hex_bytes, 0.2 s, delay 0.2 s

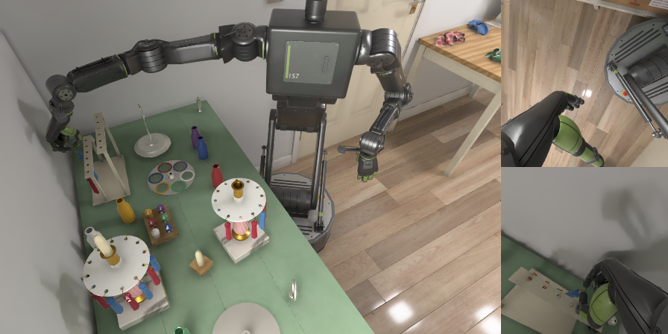R -614 700 754, 23 97 10, -90 25 -36, 3, tips 18 33 106, 18 59 108, 7 45 63, -10 42 57, -22 41 52. L 455 931 888, 17 62 76, -11 -76 64, 96, tips 15 12 123, 21 -106 124, 4 -106 125, -13 -107 122, -28 -104 102. Base. Camera 1630, -1 73 69, 100 1 0

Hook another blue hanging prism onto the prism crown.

7FC7A0697800800800FF5800800800800800800800800800800800800800800800800800800800800800000800800800800800800800800800800800800800800800800800800
